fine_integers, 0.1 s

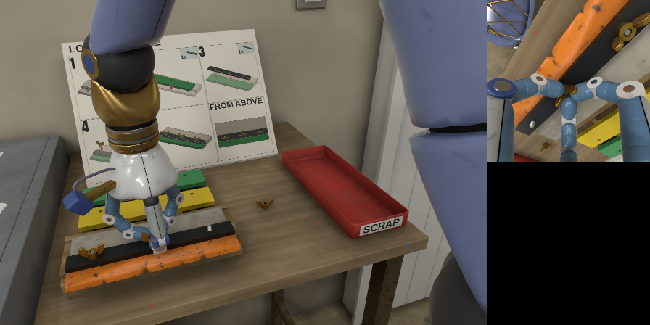R 460 57 52, 0 0 -100, 99 -12 0, 8, tips 0 -15 132, 8 7 131, -9 6 131. Base. Camera 57 170 381, 74 -49 -46, -57 -82 -2
46023,5661,5245,23528,20803,-71,807,0,-1507,13215,791,679,13145,-902,559,13114,0,0,0

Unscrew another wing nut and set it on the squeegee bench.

45874,5824,5121,17564,26023,-66,0,0,-830,12835,386,-312,12641,-432,270,12830,-7,-6,-2
